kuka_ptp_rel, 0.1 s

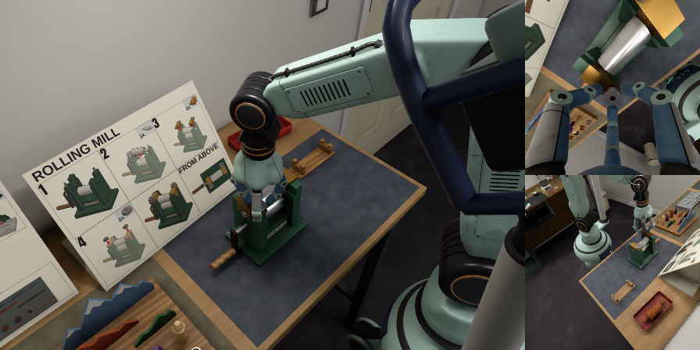R joints -16 -2 112 -3 60 -166, 360 101 181, 0 0 -100, -100 -5 0, 34, tips 0 -25 147, 22 12 146, -22 13 146. Torso joints 241. Base. Camera 47 519 820, 40 -56 -73, -81 -59 0

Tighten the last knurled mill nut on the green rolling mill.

PTP_REL {A1 0.01, A2 0.01, A3 0.00, A4 -0.01, A5 -0.01, A6 -0.15}
GRIP(34.3)
